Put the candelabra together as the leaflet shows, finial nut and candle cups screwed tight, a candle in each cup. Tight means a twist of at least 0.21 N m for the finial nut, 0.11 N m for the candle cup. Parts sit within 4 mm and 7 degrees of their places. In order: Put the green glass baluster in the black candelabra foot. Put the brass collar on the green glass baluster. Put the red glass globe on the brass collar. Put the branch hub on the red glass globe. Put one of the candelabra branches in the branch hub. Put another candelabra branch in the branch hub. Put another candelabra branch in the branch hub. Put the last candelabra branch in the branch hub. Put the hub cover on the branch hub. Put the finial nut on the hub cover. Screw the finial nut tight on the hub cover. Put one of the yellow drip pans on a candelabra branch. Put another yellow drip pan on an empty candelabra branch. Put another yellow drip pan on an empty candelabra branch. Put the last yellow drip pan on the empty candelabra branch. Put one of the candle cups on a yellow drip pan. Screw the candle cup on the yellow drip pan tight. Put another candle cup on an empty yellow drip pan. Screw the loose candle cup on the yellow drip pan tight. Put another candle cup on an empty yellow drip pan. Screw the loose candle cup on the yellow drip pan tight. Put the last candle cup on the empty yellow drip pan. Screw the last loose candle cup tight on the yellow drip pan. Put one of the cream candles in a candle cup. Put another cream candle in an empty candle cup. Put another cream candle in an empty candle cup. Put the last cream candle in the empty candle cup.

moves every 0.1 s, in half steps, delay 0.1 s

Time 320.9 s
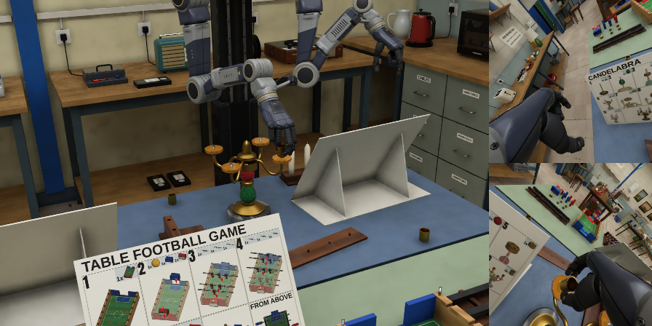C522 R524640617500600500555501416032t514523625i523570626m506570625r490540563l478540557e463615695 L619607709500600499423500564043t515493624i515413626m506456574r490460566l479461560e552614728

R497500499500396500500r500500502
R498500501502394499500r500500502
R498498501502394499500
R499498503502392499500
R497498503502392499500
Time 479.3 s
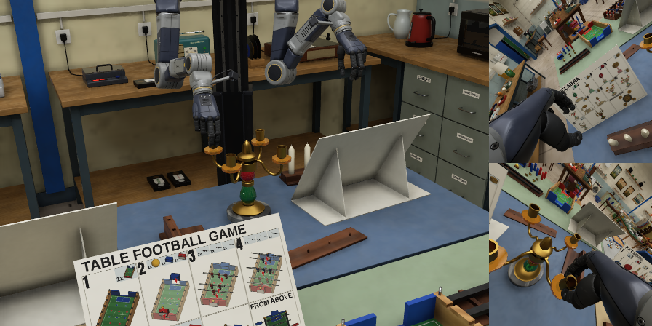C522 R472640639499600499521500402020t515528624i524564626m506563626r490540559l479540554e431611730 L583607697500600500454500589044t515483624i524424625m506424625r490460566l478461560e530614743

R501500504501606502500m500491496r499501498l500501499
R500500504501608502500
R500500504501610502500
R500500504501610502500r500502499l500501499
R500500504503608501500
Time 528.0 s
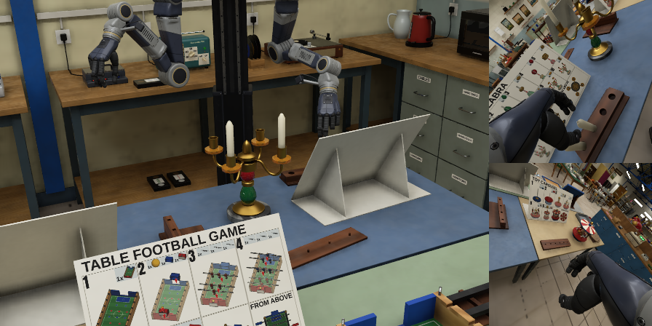C522 R384607699500600500452500412044t515517624i524576625m506576625r490541566l479539560e432615751 L564659700500600500513500599037t514479624i524427625m507427625r490460566l478461559e535604793

L501540502
L501546502
L503540501
L502532499
L500524500
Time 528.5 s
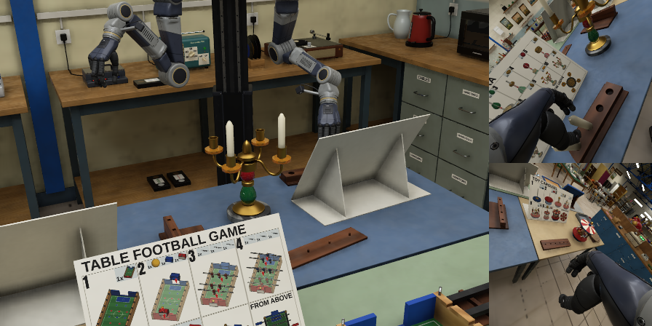C522 R384607699500600500452500412044t515517624i524576625m506576625r490541566l479539560e432615751 L565669700500600500513500599037t514479624i524427625m507427625r490460566l478461559e536605792

L499514503
hold
hold
hold
Lt501497500i500504500m500504500
Lt501489500i500512500m500512500
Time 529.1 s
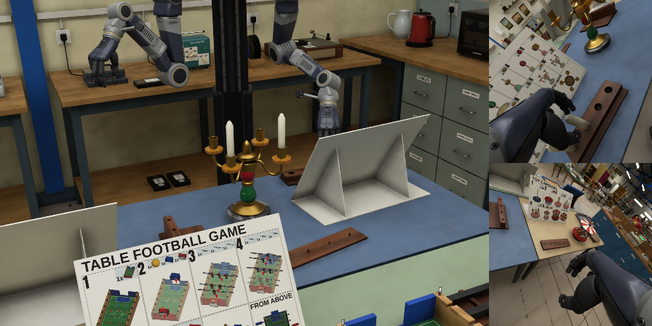C522 R384607699500600500452500412044t515517624i524576625m506576625r490541566l479539560e432615751 L564672700500600500513500599037t514479624i524427625m507427625r490460566l478461559e536605792

Li500512500
Lt500490500m500510500
Lt500498500i499505500
Li499502500m500501500
Lt501492497i499505498m499503497r500500498l501500499
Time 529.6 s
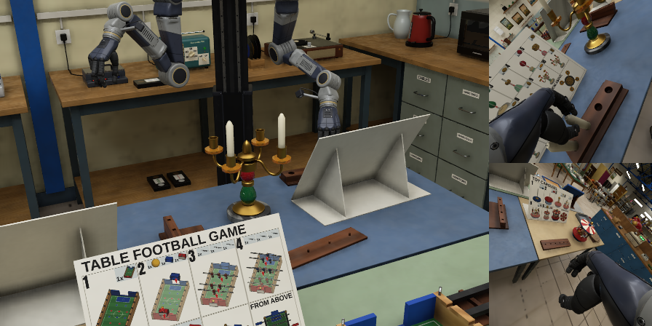C522 R384607699500600500452500412044t515517624i524576625m506576625r490541566l479539560e432615751 L565672700500600500513500599015t515469624i524439626m507439626r490460566l478461559e536605792

Lt502484494i499507497m499506496r500500497l501500497
L500496500t501485495
L500474500t501489497m500505499r500500497l501500497
L502446499t500490497r500500497
L504422494l500500498
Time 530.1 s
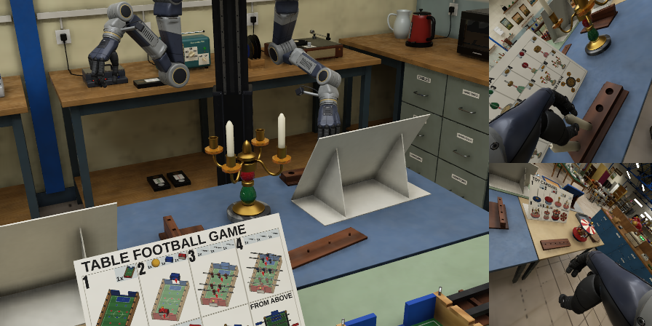C522 R384607699500600500452500412044t515517624i524576625m506576625r490541566l479539560e432615751 L565668700500600500513500599012t516468623i524440625m506440625r490460562l479461556e536605792

L504408483r500500497l500500498
L504406466500496500500t501488496m500506497l500500498
L501408452500494500500t501486496i498508498m500507497r500499497l500499498
L493410443501494502500t501488497i499507498m500506498l500499498
L482412436501492502500t501489497i499506498
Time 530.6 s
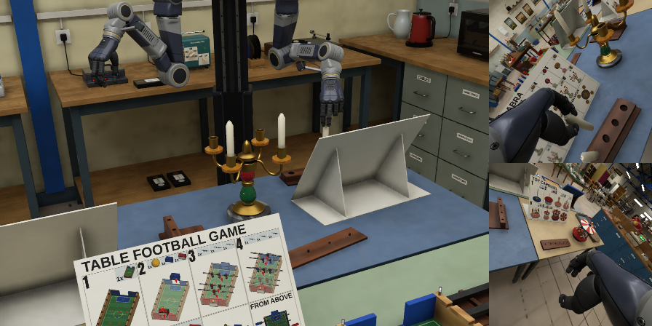C522 R384607699500600500452500412044t515517624i524576625m506576625r490541566l479539560e432615751 L565646693500600500511500599012t515468623i524440625m506440625r490460559l479460553e536608785

L470418434500490500500r500499499l500499499
L463424433500490500500
L454430432500490500500
L445436431500490500500r499499499l500499499
L437444432500490500500
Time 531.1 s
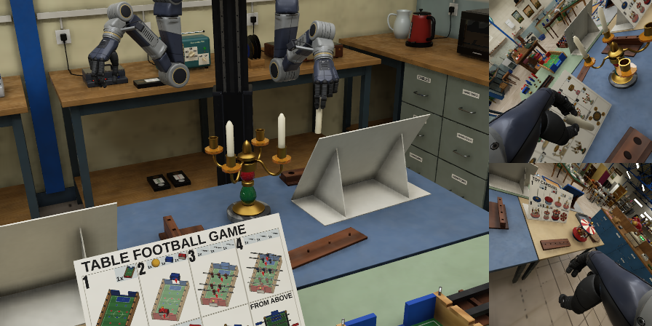C522 R384607699500600500452500412044t515517624i524576625m506576625r490541566l479539560e432615751 L555623672500600500501500600012t515468624i524441625m507440625r490459557l478459551e535615759

L430450435499488498500t501488496m499506497r499499499
L424456437499488498500r500499499
L420462439498488501500t501487496i498507498
L417468440498488501500t501486496m500506497
L412472444500488500500t501485495i498508497m500507497
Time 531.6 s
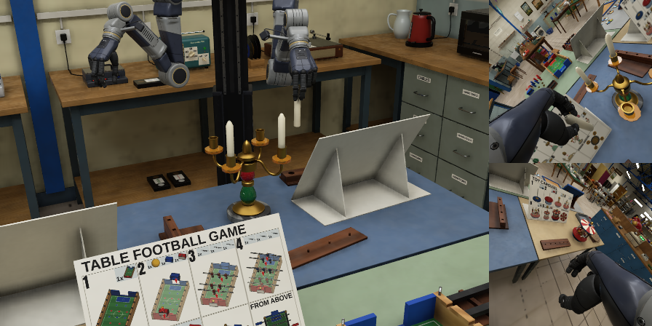C522 R384607699500600500452500412044t515517624i524576625m506576625r490541566l479539560e432615751 L535611653500600500489500599012t515468624i524440625m506441625r490457556l478458551e529613736

L409478448500488500500e453474452
L408484450498488501500i499509497
L403488454498486501500t501489497i499506498m500505498
L399490460498486501500
L398496469498488501500i499507498
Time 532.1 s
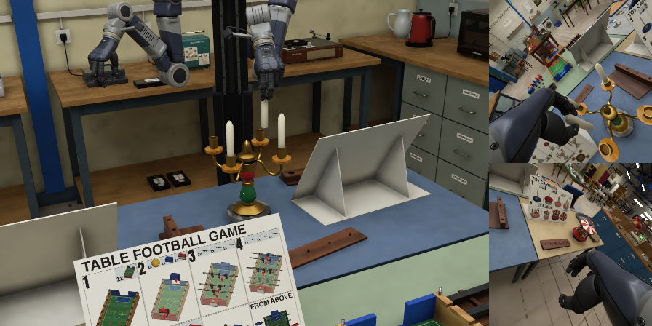C522 R384607699500600500452500412044t515517624i524576625m506576625r490541566l479539560e433615752 L512606640500600500478500598012t515467624i524441625m506440625r490457556l478458551e517606723

L399502477500488500500t501486495m500507497
L401508489500488500500t501484495i498509497
L408510500498488501500t501483494m500508496
L421512512498490501500
L437512520498492501500
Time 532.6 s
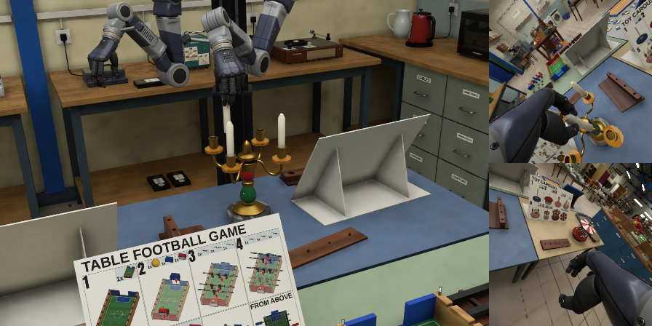C522 R384607699500600500452500412044t515517624i524576625m506576625r490541566l479539560e433615752 L481608634500600500466500594012t515467624i523441625m506441625r490457556l478458551e506599718

L457512523
L472510522501498502500
L488506513501498502500
hold
hold
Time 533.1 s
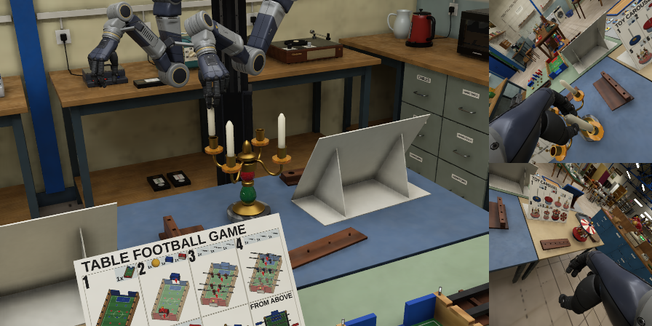C522 R384607699500600500452500412044t515517624i524576625m506576625r490541566l479539560e433615752 L472611639500600500462500593012t515467623i523441625m506440625r490457556l478458551e502598720

L503498503
hold
L503500503
L504504505
L506508504
L506510504
L505510502
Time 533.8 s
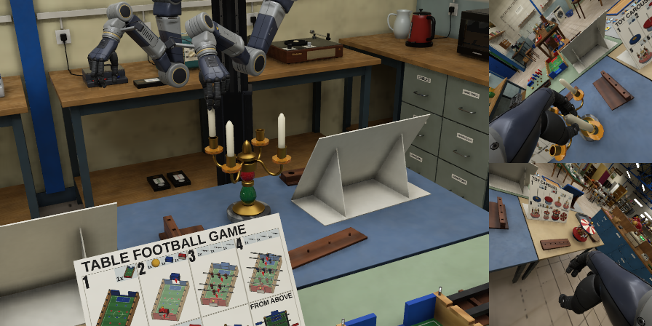C522 R384607699500600500452500412044t515517624i524576625m506576625r490541566l479539560e433615752 L472612639500600500462500593012t515467623i523441625m506440625r490457556l478458551e502598721

L503510503
L501510504
L501510502
L501510502
L503510503
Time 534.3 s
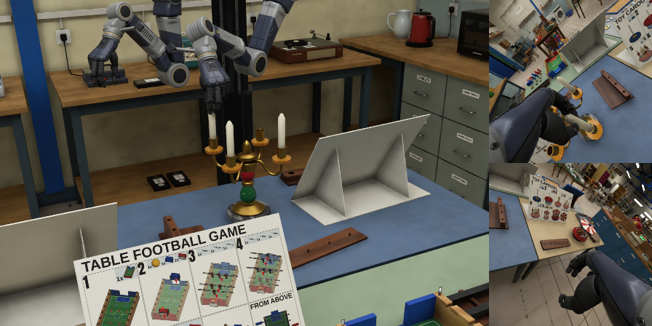C522 R384607699500600500452500412044t515517624i524576625m506576625r490541566l479539560e433615752 L472615639500600500463500593012t515467623i523441625m506440625r490457556l478458551e503599722

L503510503
L503510503
L501510502
L501508502
L503504503
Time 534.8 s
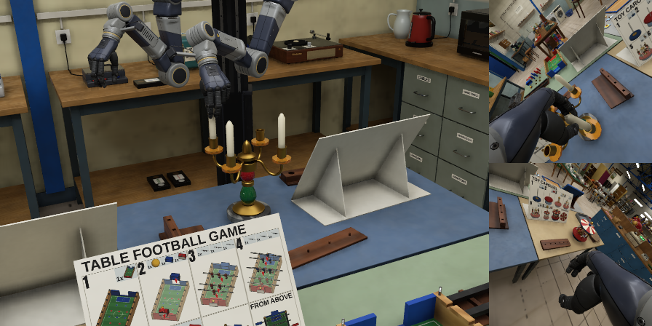C522 R384607699500600500452500412044t515517624i524576625m506576625r490541566l479539560e433615752 L473618639500600500462500593012t515467623i523441625m506440625r490457556l478458551e504600723

hold
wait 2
L501500502
Lt500490497i499506498m500505498
Lt500498500i500501500m500501500
Lt500501500i500499500m500499500
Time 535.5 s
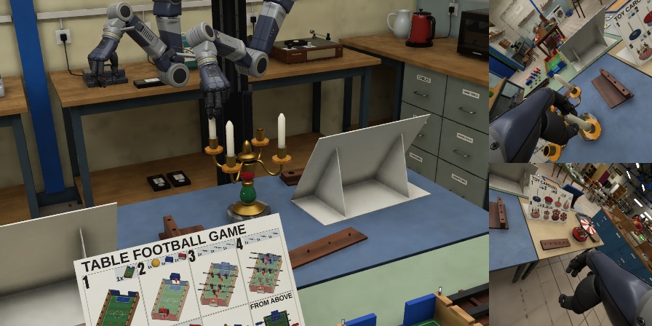C522 R384607699500600500452500412044t515517624i524576625m506576625r490541566l479539560e433615752 L472619639500600500462500593012t515467624i523441625m506440625r490457556l478458551e504600723

Lt500502500i500497500m500497500
Lt500503500i500496500m500496500
Lt500506500i500492500m500493500r500501501l500501501
Lt500509500i500489500m500489500r500501502
Lr500500505l501502505
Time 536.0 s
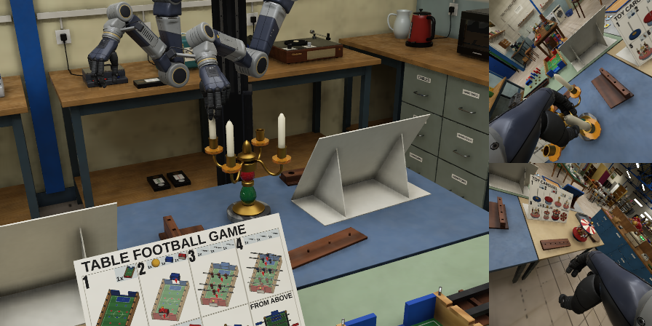C522 R384607699500600500452500412044t515517624i524576625m506576625r490541566l479539560e433615752 L472619639500600500462500593022t515472624i524435626m506435625r490458556l478458551e504600723

L503498503r500501504l501501504
Lr500501507l501501506
L503490501
L503466501r500501504l500501504
L514452509500504500500
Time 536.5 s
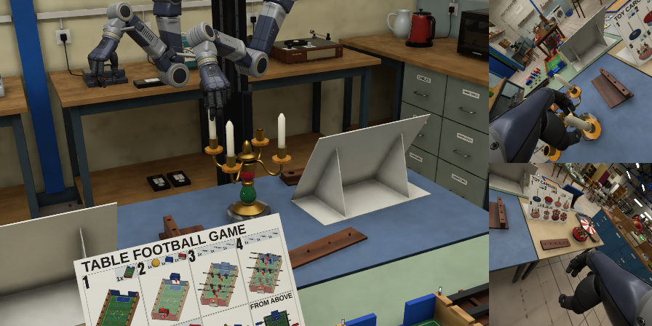C522 R384607699500600500452500412044t515517624i524576625m506576625r490541566l479539560e433615752 L472618639500600500462500593037t515479624i524427625m506427625r490459564l479460558e504600723

L544460530500512500500
L572478547500518500500
L588494556500520500500
L596508559502520499500
L596516559502520499500
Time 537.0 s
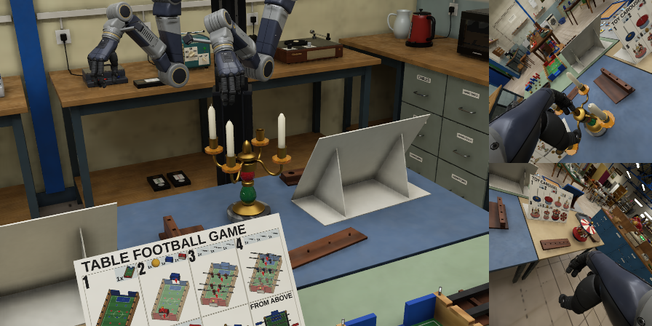C522 R384607699500600500452500412044t515517624i524576625m506576625r490541566l479539560e433615752 L483610646500600499472501596038t515479624i524427625m506426625r490460566l478461560e512606728

L593518556500518500500
L590522555500516500500
L588524556502518499500
L591524557502518499500
L591524557500516500500
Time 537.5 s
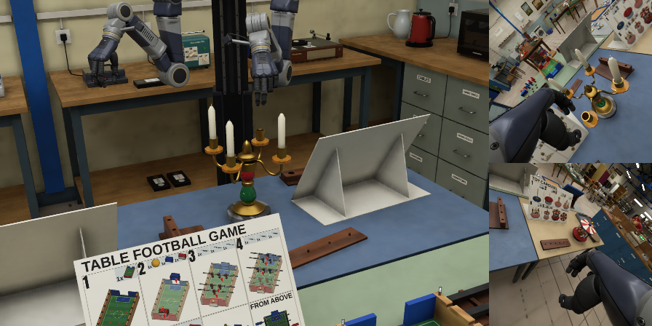C522 R384607699500600500452500412044t515517624i524576625m506576625r490541566l479539560e433615752 L511616663500600500491500600038t515479624i524427625m506426625r490460566l478461560e530614745

L590528555500516500500
L590532555500516500500
L589534553500516500500
L587536552500516500500e523482581
L585540553500516500500
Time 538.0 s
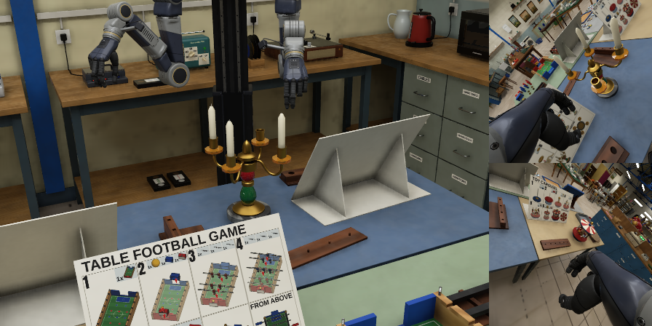C522 R384607699500600500452500412044t515517624i524576625m506576625r490541566l479539560e432615752 L536624678500600500507500600038t515479624i524427625m506426625r490460566l478461560e541613769

L584542555500516500500
L584546555500516500500
L581548552500518500500
L578552551500518500500
L575558548500516500500
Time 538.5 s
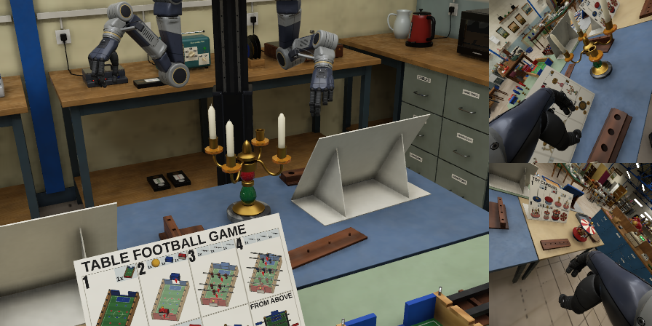C522 R384607699500600500452500412044t515517624i524576625m506576625r490541566l479539560e432615751 L559636692499600500523500597038t515479624i524427625m506426625r490460566l478461560e543608786

L566562543499514498500
L555562537499514498500
L541558529502512499500
L529550519502510499500
L518542512499506498500
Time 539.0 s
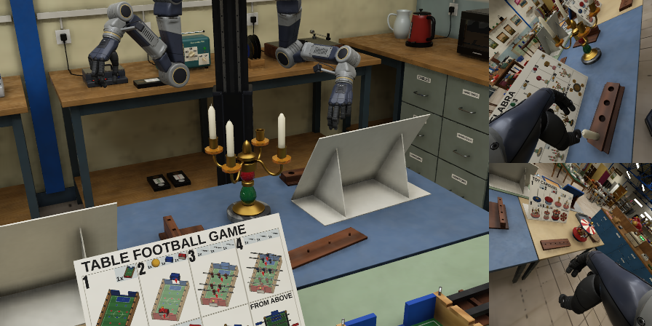C522 R384607699500600500452500412044t515517624i524576625m506576625r490541566l479539560e432615751 L575653703499600500535500593038t515479624i524427625m506426625r490460566l478461560e543607787

L510530509499504498500
L505514507500502500500
hold
hold
L500520500
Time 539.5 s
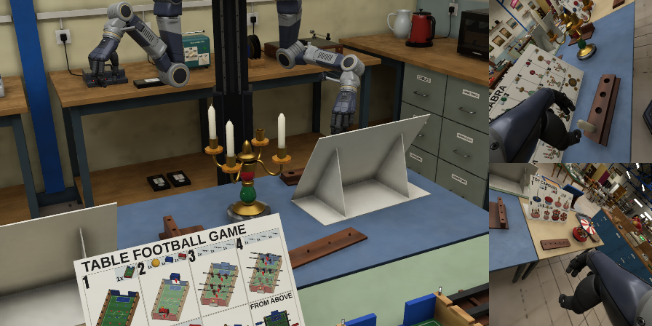C522 R384607699500600500452500412044t515517624i524576625m506576625r490541566l479539560e432615751 L578660705500600500539500592038t515479624i524427625m506426625r490460566l478461560e544607786

L501540502
L501544502
L501540502
L501532502
L501524502
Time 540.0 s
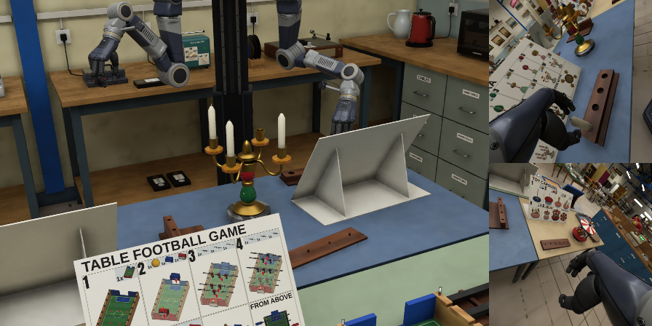C522 R384607699500600500452500412044t515517624i524576625m506576625r490541566l479539560e432615751 L579667705500600500539500592038t515479624i524427625m506426625r490460566l478461560e543608785

L501512502
hold
hold
Lt500493501i500509500m500508501
Lt500489501i500512500m500511501
Lt500489500i500513500m500512500
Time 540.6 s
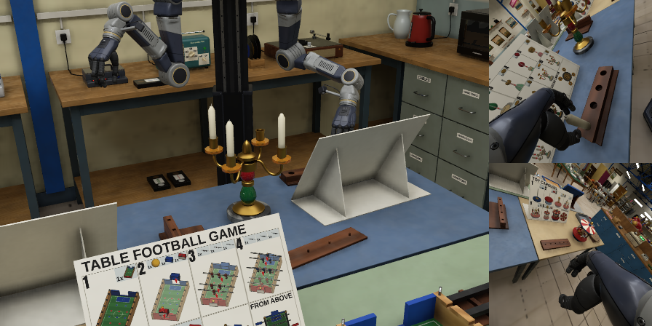C522 R384607699500600500452500412044t515517624i524576625m506576625r490541566l479539560e432615751 L579672705500600500539500592037t515479624i524427625m506427625r490460566l478461560e543608784

Lt500495500i500506500
Lt500495500i500504500m500505500
Lt501496499i499503499m500502499
Lt501488496i499506498m500505498r500499498l501499498
Lt502482494i498509497m499508496r500500497
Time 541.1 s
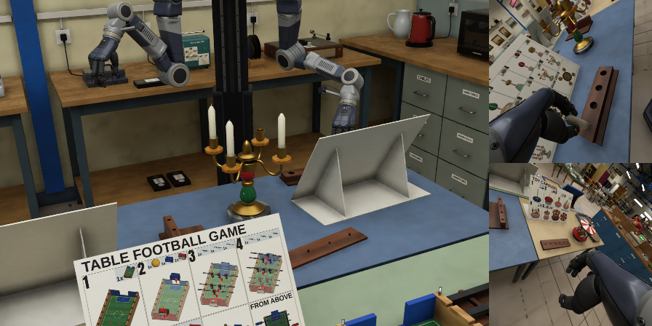C522 R384607699500600500452500412044t515517624i524576625m506576625r490541566l479539560e432615751 L579672705500600500539500592015t515469625i524440626m507439626r490460566l478461560e543608784

L500486500t501484494i499508497m499507496r500500497l501500497
L500462500r500500497l500500497
L498438501t501484495i498509497m500507497r500500497
L496418500500498500500t502483494i498509497m500508497r500500497l500500498
L486408492500496500500t502482494r500500497l501499498e506494510
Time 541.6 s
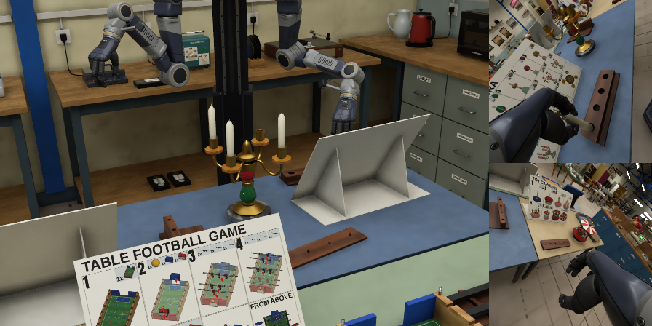C522 R384607699500600500452500412044t515517624i524576625m506576625r490541566l479539560e432615751 L579666704500600500539500592012t515467624i524441625m506440625r490460562l479460556e543608785

L471406481500492500500l501499498
L456412470500490500500r500499498l500499498
L444420462500488500500
L438428456501486502500
L432434453501486502500r499499499l500499498
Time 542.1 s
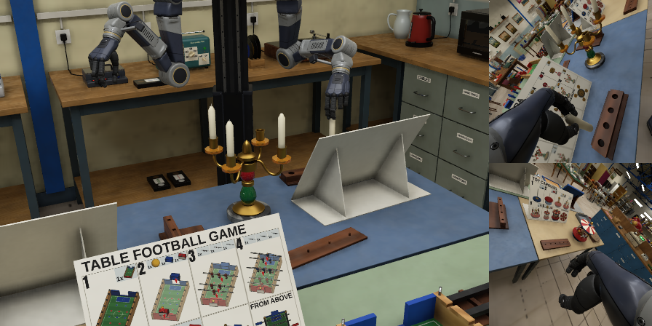C522 R384607699500600500452500412044t515517624i524576625m506576625r490541566l479539560e432615752 L570640698501600500531500595012t515467624i524441625m506440625r490459558l479459553e543608786

L429440450500486500500
L426444447500486500500
L423448446500486500500t502483494r500499499
L422452449500486500500
L419456448498486501500
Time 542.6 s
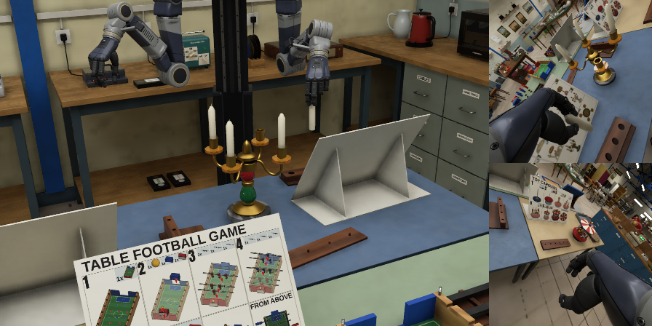C522 R384607699500600500452500412044t515517624i524576625m506576625r490541566l479539560e432615752 L552625685500600500519500598012t515467624i524441625m506440625r490458557l478458551e542613771

L419458446498484501500
L419462446500484500500
L419468446500484500500
L421474447500486500500
L425478450500486500500
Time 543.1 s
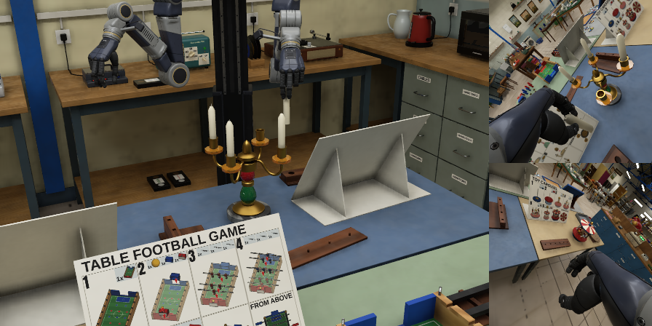C522 R384607699500600500452500412044t515517624i524576625m506576625r490541566l479539560e433615752 L530614669500600500505500600012t515467624i524441625m506440625r490458556l478458551e530615749

L433484455498486501500
L442490462498488501500e455484468
L456498470500490500500
L468504478500490500500
L480506488
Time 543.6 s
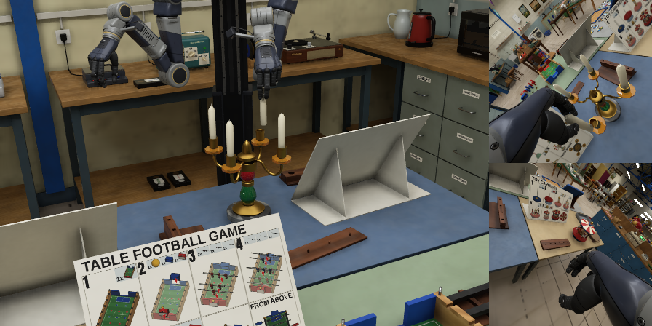C522 R384607699500600500452500412044t515517624i524576625m506576625r490541566l479539560e433615752 L511610656500600500492500600011t515467624i524441625m506440625r490458556l478458551e518611737

L492504497498498501500
hold
hold
hold
hold
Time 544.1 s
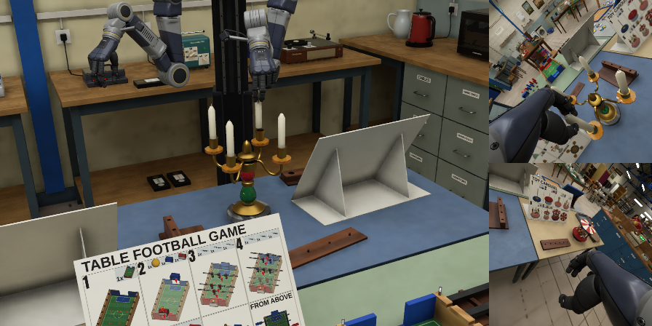C522 R384607699500600500452500412044t515517624i524576625m506576625r490541566l479539560e433615752 L507611653500600500488500599011t515467624i524441625m506440625r490458556l478458551e517611737

hold
L503498503
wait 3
L503502501
L506504500
L508506499499498498500t501483494i498510496m500509496
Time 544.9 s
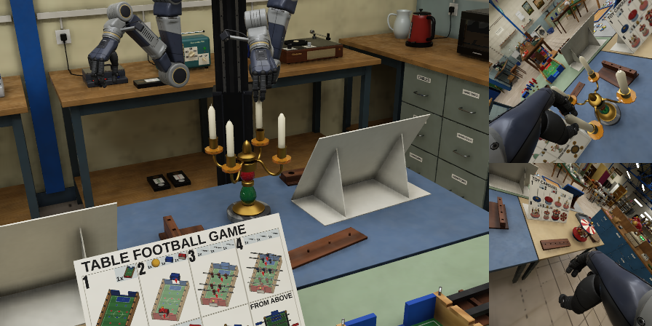C522 R384607699500600500452500412044t515517624i524576625m506576625r490541566l479539560e433615752 L508611653500600500488500599011t515467624i524441625m506440625r490458556l478458551e517611737

L506508500
L503510503498500501500
L501510504
L501510502
L501510502
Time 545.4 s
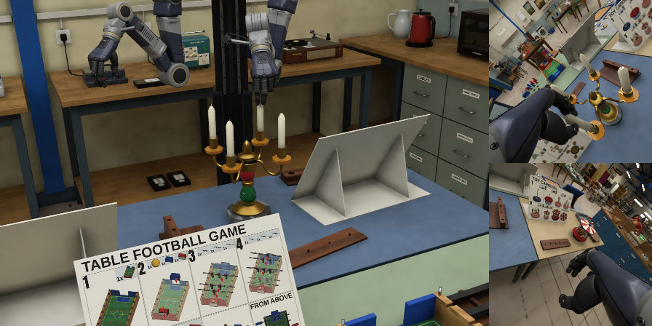C522 R384607699500600500452500412044t515517624i524576625m506576625r490541566l479539560e433615752 L509614653500600499487501599011t515467624i524441625m506440625r490458556l478458551e519611739

L501510502
L501510502
L501510504
L501510504
L501510504
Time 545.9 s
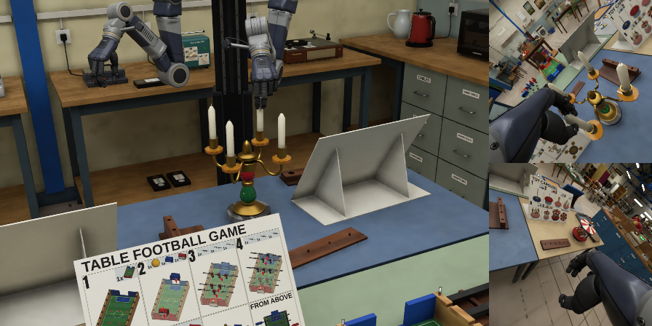C522 R384607699500600500452500412044t515517624i524576625m506576625r490541566l479539560e433615752 L508617653500600499487501599011t514467624i524441625m506440625r490458556l478458551e520612740

L501510502
hold
hold
L503502503t502487496i498507497m500506497
Lt501496499i499502499m500502499
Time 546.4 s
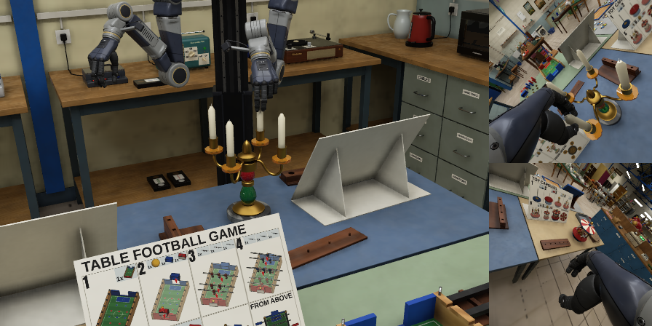C522 R384607699500600500452500412044t515517624i524576625m506576625r490541566l479539560e433615752 L508619653500600499487501599011t514467624i524441625m506440625r490458556l478458551e521613741

Lt500501500i500499500m500499500
Lt500502500i500498500m500498500
Lt500503500i500497500m500497500
Lt500504500i500496500m500496500
Lt500510500i500488500m500489500r500500503l500502504
L501498502r500501504l500501503
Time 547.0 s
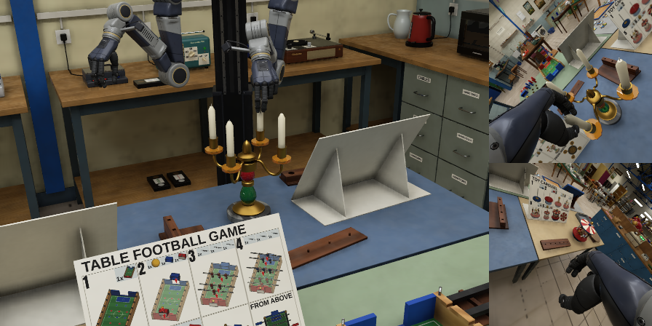C522 R384607699500600500452500412044t515517624i524576625m506576625r490541566l479539560e433615752 L509619653500600499487501599019t514471624i524437625m507436625r490458556l478458551e521613742

Lr500500505l501502505
Lt501502500r500500504
L501494502r500500503l500500502
L501474502r500500502l500500502
L506452504r500500502
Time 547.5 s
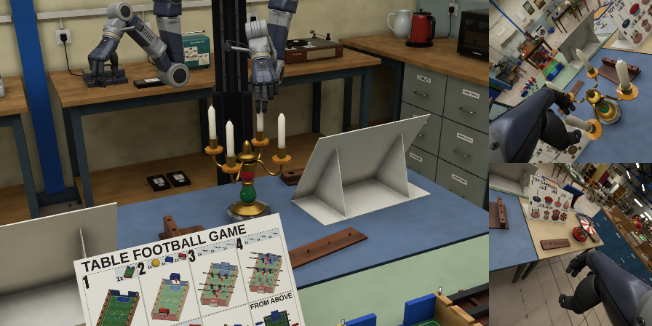C522 R384607699500600500452500412044t515517624i524576625m506576625r490541566l479539560e433615752 L508619653500600499487501599038t515480624i524427625m507426625r490458562l479461556e521612741

L531448518500496500500l501501503
L559456537500490500500l500500502
L580468550502488499500r500501501
L590478555502488499500
L595484555500488500500r500501501
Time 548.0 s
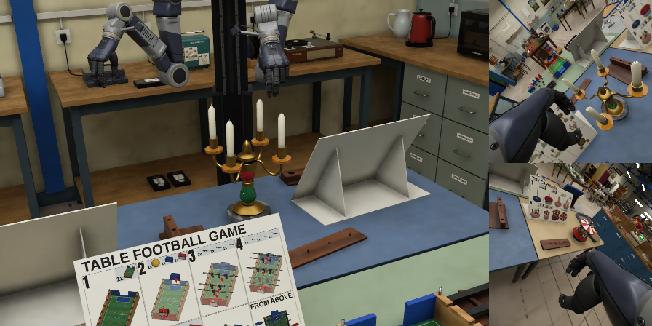C522 R384607699500600500452500412044t515517624i524576625m506576625r490541566l479539560e433615752 L519607660500600499482501598038t515480624i524427625m507426625r490458565l478461559e520612739

L595488555500488500500r500501501
L592492554502488499500
L592494554502488499500
L592494554500490500500
L590496555500490500500
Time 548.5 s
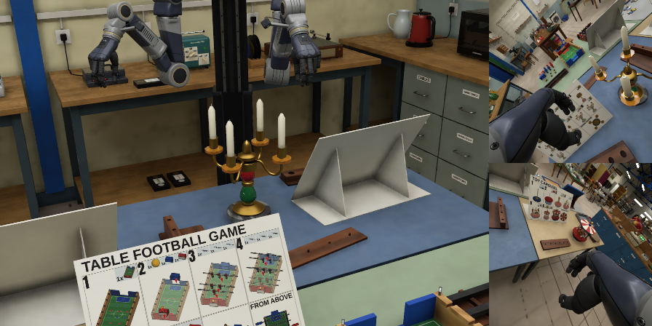C522 R384607699500600500452500412044t515517624i524576625m506576625r490541566l479539560e433615752 L545604674500600499470501596038t515480624i524427625m507426625r490460566l478461560e528614745

L591496557502488499500
L591498557502488499500e500500489
L587500552500488500500e497498482
L578502547500490500500
L565506541502490499500
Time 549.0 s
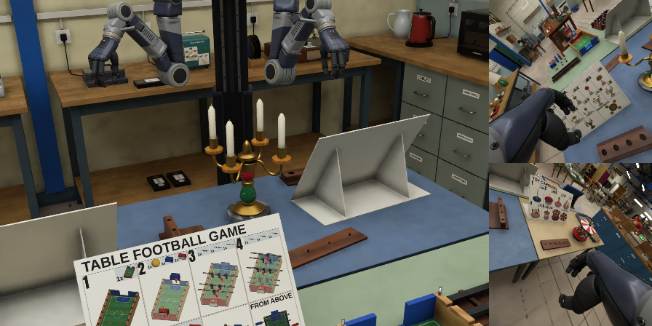C522 R384607699500600500452500412044t515517624i524576625m506576625r490541566l479539560e432615752 L569603689500600499461500592038t515480624i524427625m507426625r490460566l478461560e530614744

L555508537502492499500
L543510528500492500500
L531512518500494500500
L515508511
hold
